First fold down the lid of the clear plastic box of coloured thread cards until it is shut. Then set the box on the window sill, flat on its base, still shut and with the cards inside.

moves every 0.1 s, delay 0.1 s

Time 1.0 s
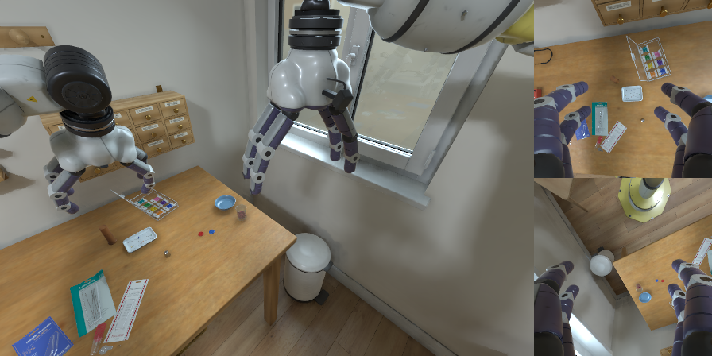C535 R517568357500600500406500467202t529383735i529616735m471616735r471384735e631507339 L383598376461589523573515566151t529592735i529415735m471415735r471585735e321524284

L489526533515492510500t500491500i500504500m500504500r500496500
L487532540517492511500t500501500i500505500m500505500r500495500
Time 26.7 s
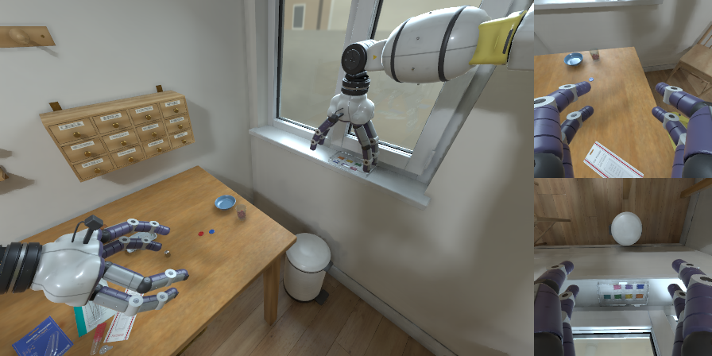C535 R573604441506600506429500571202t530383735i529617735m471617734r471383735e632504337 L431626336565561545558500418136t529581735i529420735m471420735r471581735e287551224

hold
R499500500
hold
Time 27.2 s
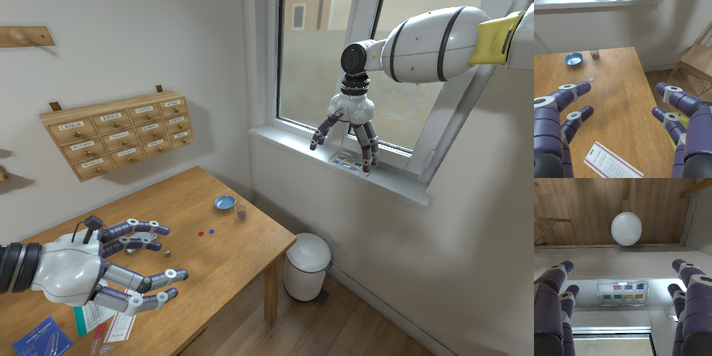C535 R573604441506600506429500571202t530383735i529617735m471617734r471383735e632505337 L431626336565561545558500418136t529581735i529420735m471420735r471581735e287551224

hold
hold
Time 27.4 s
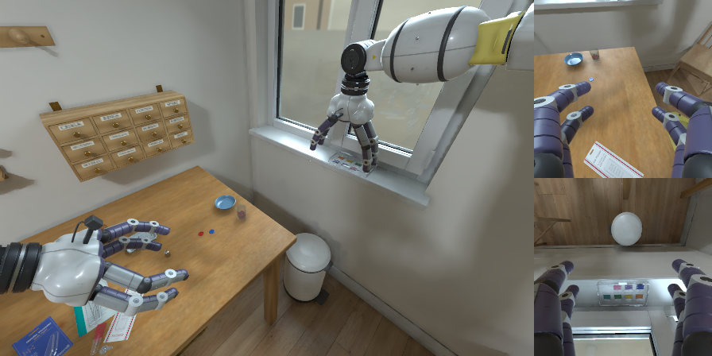C535 R573604441506600506429500571202t530383735i529617735m471617734r471383735e632505338 L431626336565561545558500418136t529581735i529420735m471420735r471581735e287551224

hold
hold
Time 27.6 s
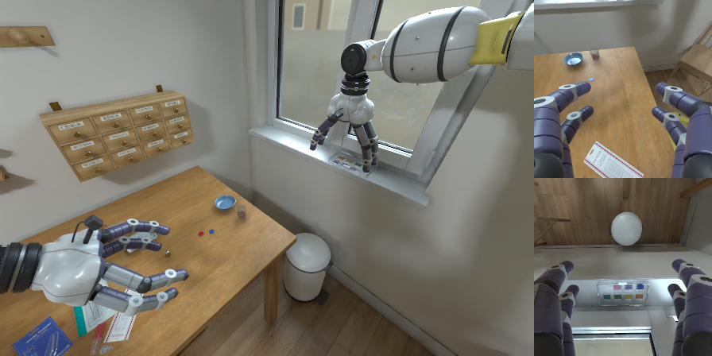C535 R573604441506600506429500571202t530383735i529617735m471617734r471383735e632505337 L431626336565561545558500418136t529581735i529420735m471420735r471581735e287551224

hold
hold
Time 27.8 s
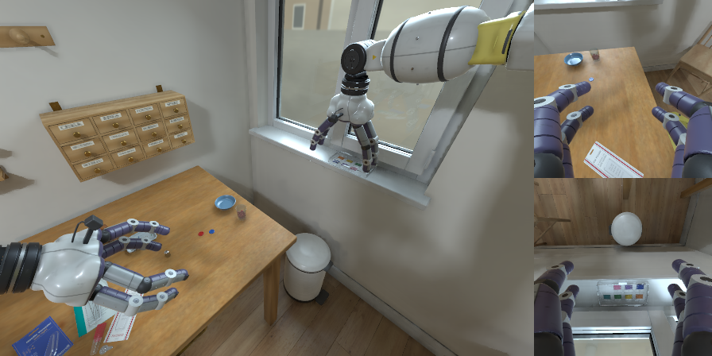C535 R573604441506600506429500571202t530383735i529617735m471617734r471383735e632505338 L431626336565561545558500418136t529581735i529420735m471420735r471581735e287551224

done
